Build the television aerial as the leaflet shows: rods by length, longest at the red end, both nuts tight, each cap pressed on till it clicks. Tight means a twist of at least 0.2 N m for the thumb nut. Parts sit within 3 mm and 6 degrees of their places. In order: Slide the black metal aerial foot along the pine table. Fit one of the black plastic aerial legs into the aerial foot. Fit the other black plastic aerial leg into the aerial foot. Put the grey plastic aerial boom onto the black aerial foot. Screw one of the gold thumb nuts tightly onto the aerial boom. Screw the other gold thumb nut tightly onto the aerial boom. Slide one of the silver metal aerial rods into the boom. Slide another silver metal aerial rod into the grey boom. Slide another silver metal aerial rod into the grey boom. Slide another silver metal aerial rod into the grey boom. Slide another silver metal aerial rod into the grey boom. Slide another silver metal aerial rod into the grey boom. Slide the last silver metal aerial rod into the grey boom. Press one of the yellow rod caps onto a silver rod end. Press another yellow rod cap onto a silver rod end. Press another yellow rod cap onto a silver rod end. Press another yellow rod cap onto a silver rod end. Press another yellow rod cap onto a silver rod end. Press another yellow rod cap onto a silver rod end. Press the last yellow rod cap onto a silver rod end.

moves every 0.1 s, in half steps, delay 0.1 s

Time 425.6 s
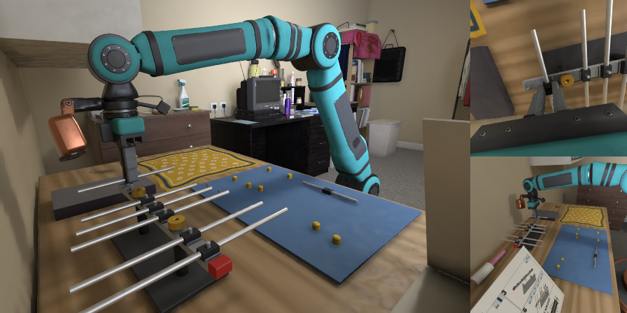C515 R441546375500600500566500424015

hold
R499500498
R499502498
R500504500
R502506499
R502506501
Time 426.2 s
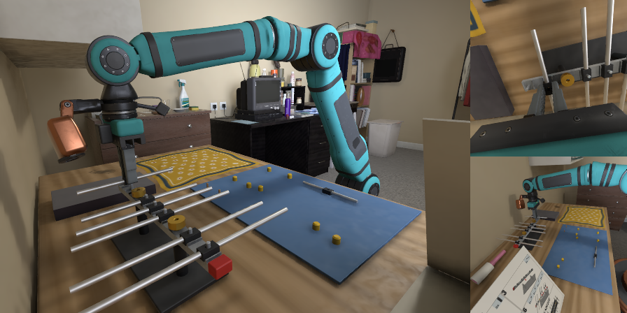C515 R441547375500600500566500424015

R502506501
R502508501
R502508501
R502506499
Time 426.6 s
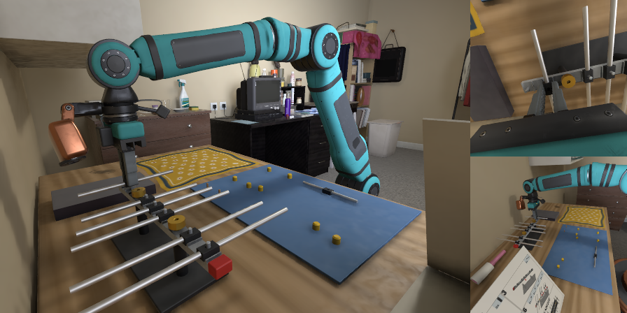C515 R441548375500600500566500424015

R502506499
R502506499
R502508499
R502508501
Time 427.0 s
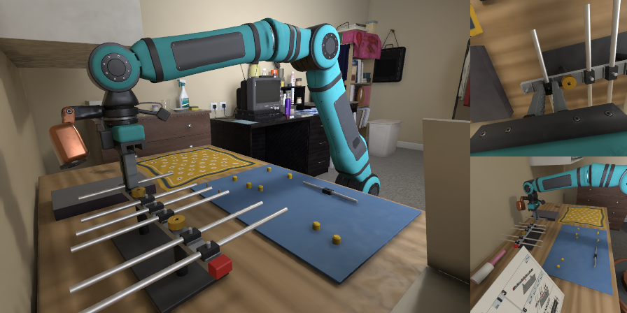C515 R441550375500600500566500424015

R502506501
R502506501
R502506501
R502506501
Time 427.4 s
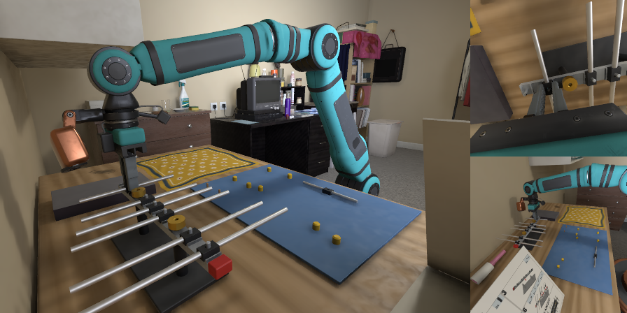C515 R441551375500600500566500424015

R502508499
R502506499
R502508499
hold
R502498499
hold
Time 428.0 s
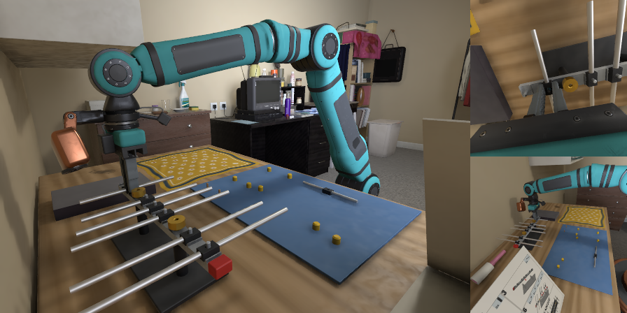C515 R441552375500600500566500424015

hold
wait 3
R502498501500500500514
R502498501500500500511
hold
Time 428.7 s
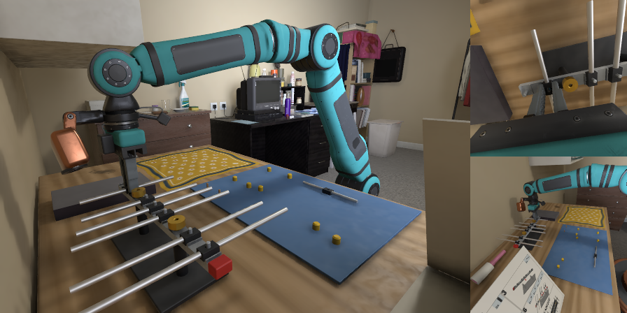C515 R441552375500600500566500424015

hold
hold
R502496499
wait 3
R502486499
R502472501
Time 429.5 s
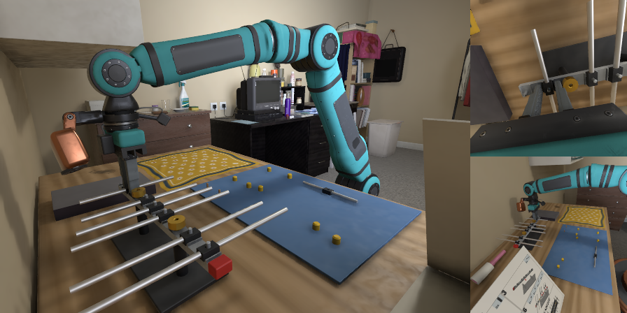C515 R441552375500600500566500424026

R504444501
R512424505
R542420511500494500500
R576432521500486500500
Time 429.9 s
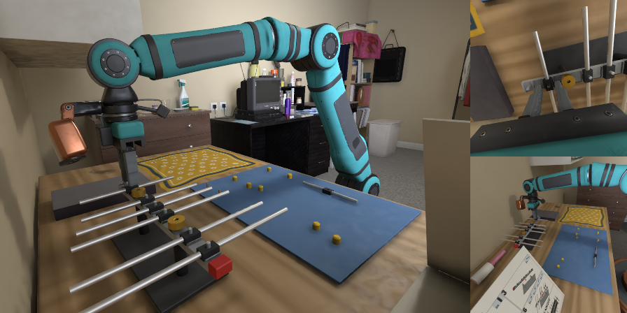C515 R441546375500600500566500424026

R610454530500474500500
R628476538500464500500
R635494540500456500500
R638502541500452500500
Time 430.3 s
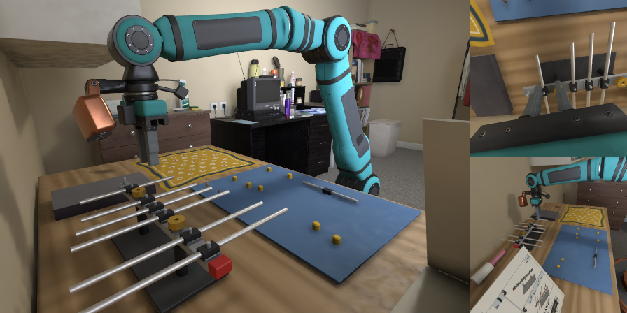C515 R454538379500600500573500431026

R633504541500450500500
R627504542500448500500
R621504540500448500500
R618504536499448498500
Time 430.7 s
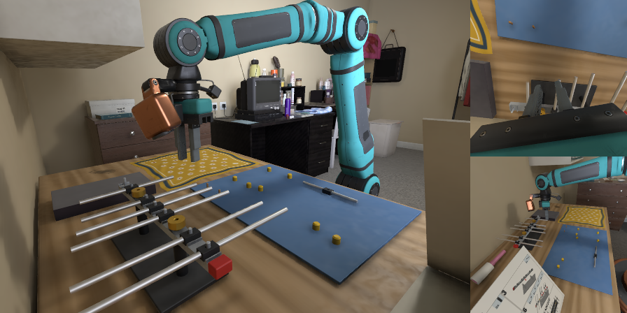C515 R474539385500600500588500452026

R613504536499448498500
R611504534499448498500
R611504534500448500500
R611504534500448500500
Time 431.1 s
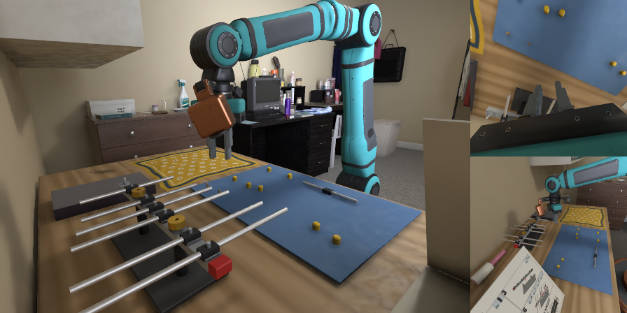C515 R491540390500600500597500477026

R613504534500448500500
R613504534500448500500
R613504534500448500500
R613504536499450498500
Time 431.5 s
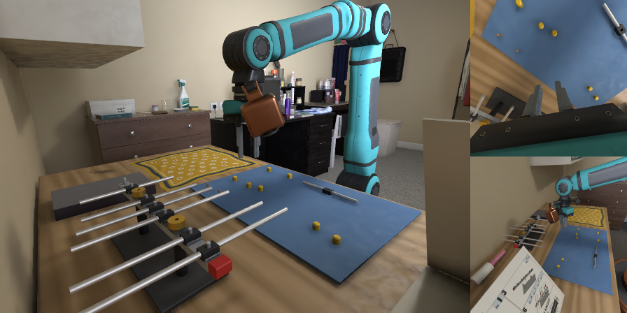C515 R507541395499600500600501505026

R616506537501450498500
R620508538501450498500
R627508540500450500500
R632510543500450500500
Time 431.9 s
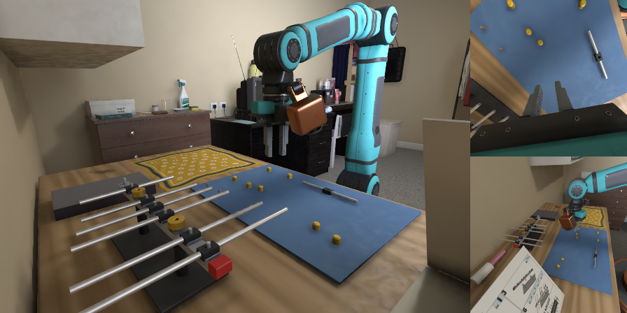C515 R524542400500600500595500531026

R632514545500454500500
R629524542499458498500
R618550536499470498500
R602576532
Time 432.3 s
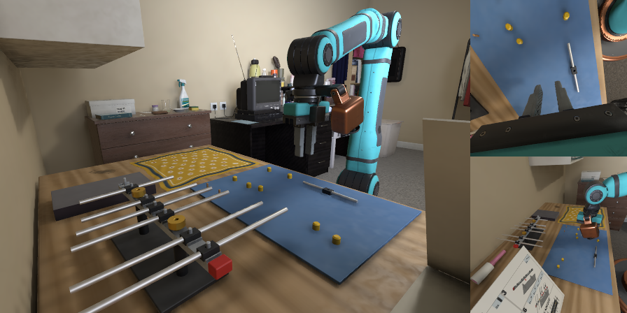C515 R543544406499600500585501553026

R580594526
R560598521
R541582514
R527560509
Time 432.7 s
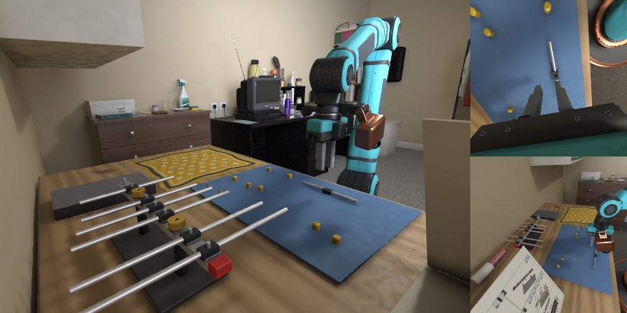C515 R557556410499600500580500559026

R516534506
hold
hold
R502500501
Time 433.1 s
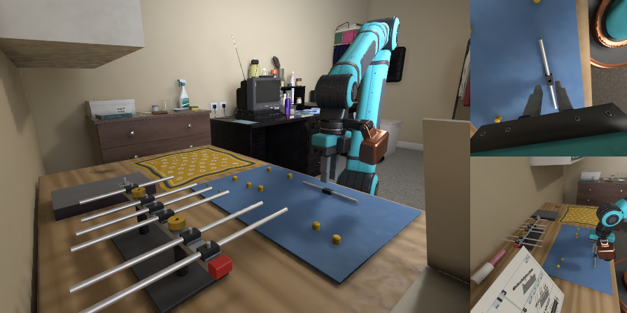C515 R560564411500600500580500559026

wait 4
R501500502
hold
hold
R501506502
R501514502
R501528502
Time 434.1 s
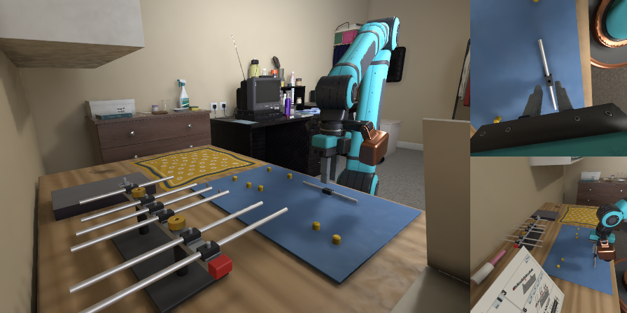C515 R560565411500600500580500559026

R501540502
R501540502
R501534502
R501520502
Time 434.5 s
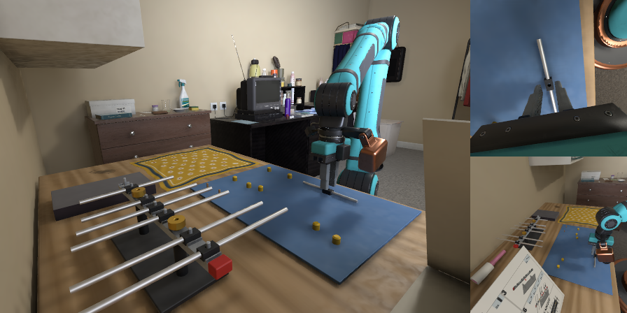C515 R560570411500600500580500559026

hold
hold
R502500501
hold
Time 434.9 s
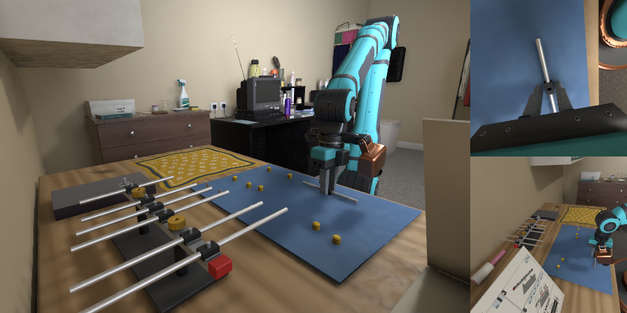C515 R560573411500600500580500559026

hold
R501498502500500500474
hold
hold
hold
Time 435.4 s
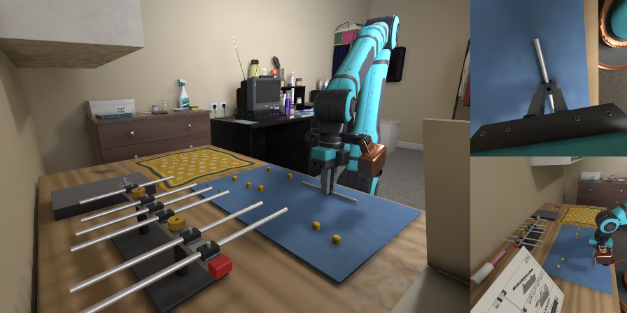C515 R560573411500600500580500559015

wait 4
R502488501
R502474501
R501446502
R499420502
R499394502
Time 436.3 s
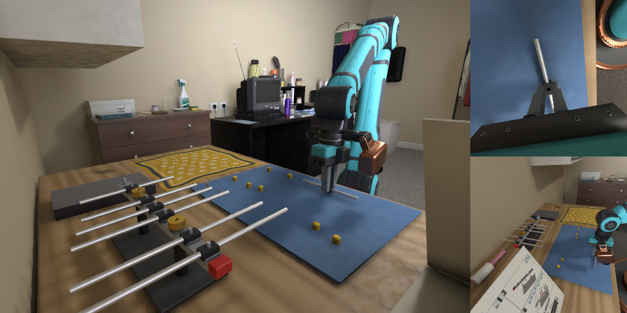C515 R560570412500600500580500559015

R497374503500502500500
R494364500500508500500
R482362496500516500500
R454384490502528499500
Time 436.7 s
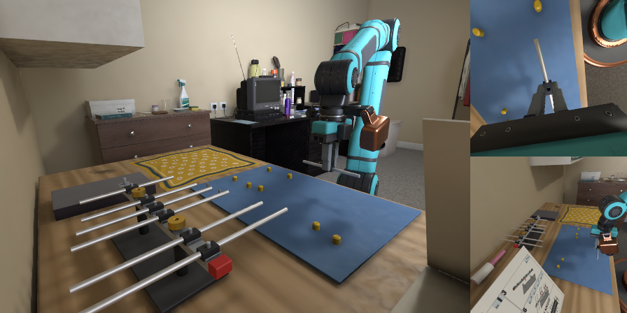C515 R560553412500600500581500559015

R421410484502538499500
R395444479502544499500
R379470475500548500500
R377486473501550502500
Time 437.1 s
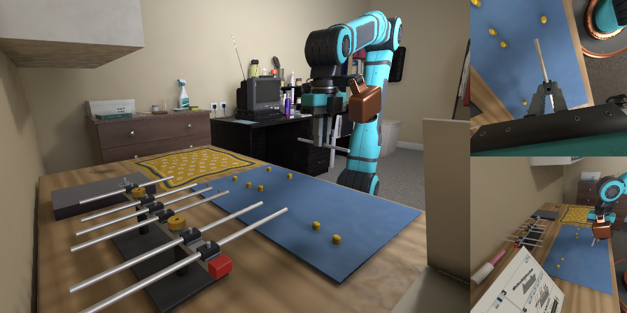C515 R551538410501600500589499545015

R379494475501552502500
R384498476501552502500
R386498477501552502500
R388498478501552502500
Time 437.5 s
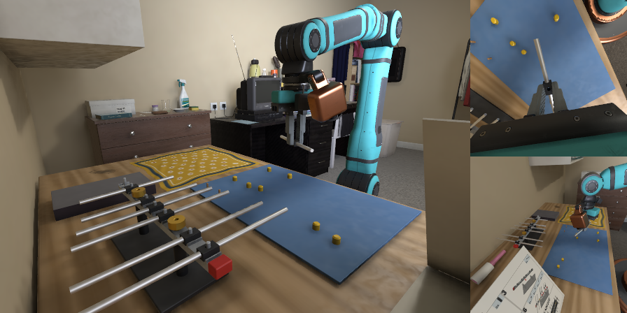C515 R533536405501600500598499520015

R392498477501552502500
R392500477501552502500
R392502475501550502500
R390500476501550502500
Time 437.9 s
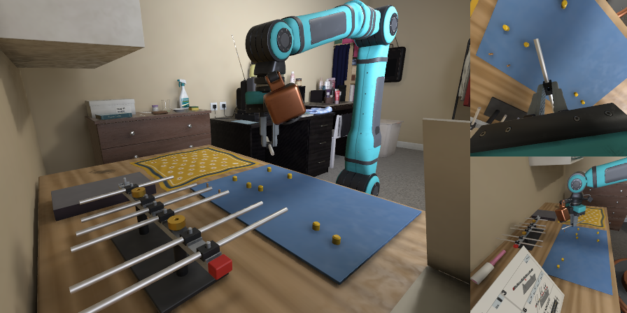C515 R516536402501600500600499493015

R390498476501552502500
R390496476499552502500
R388496477499552502500
R385496475499550502500
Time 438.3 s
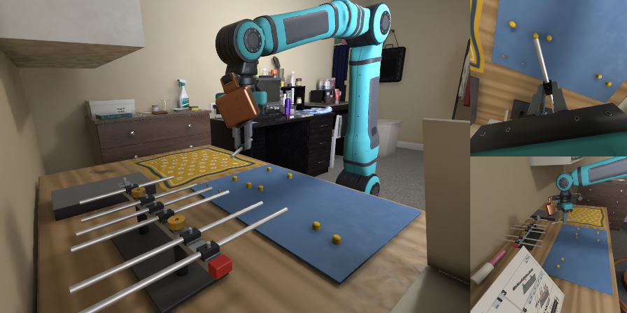C515 R500537398501600501594500467015

R381498474500550500500
R376498469500550500500
R369498467500550500500
R365498468501546502500
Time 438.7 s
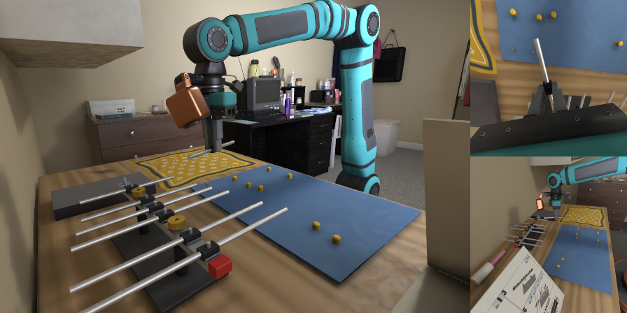C515 R482536394501600500582499443015

R363498469501540502500
R364498471501528502500
R364496471
R364498471
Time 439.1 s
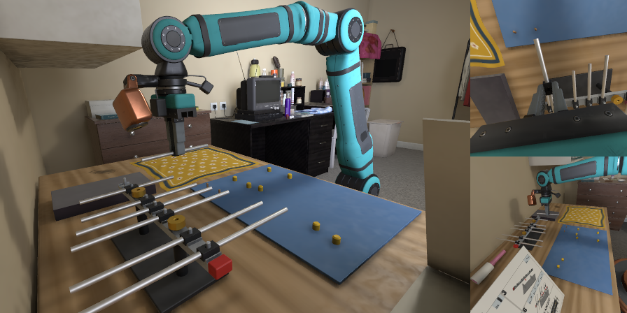C515 R461536390501600500568500427015

R368502472
R386520477
R410536481
R445544488
